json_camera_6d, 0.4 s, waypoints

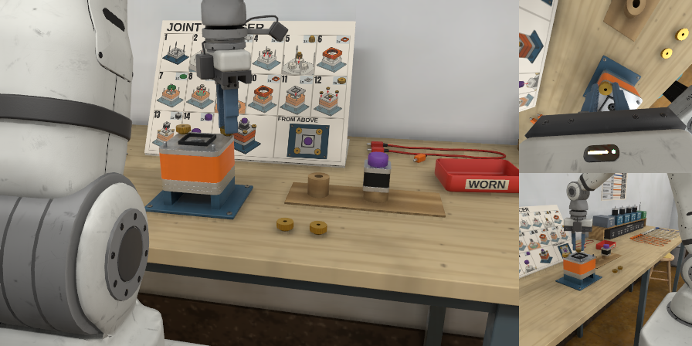R -52 -81 816, 1 94 35, 35 32 -88, 24. Base. Camera 334, -1 -94 -35
{"arm": {"position": [-0.052, -0.081, 0.816], "rotation": [0.937, -0.134, 0.324, 0.350, 0.325, -0.879], "gripper": 0.024}, "base": [0.000, 0.000, 0.000]}

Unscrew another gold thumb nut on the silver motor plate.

{"arm": {"position": [-0.052, -0.083, 0.815], "rotation": [0.517, -0.308, 0.799, 0.856, 0.172, -0.487], "gripper": 0.020}, "base": [0.000, 0.000, 0.000]}
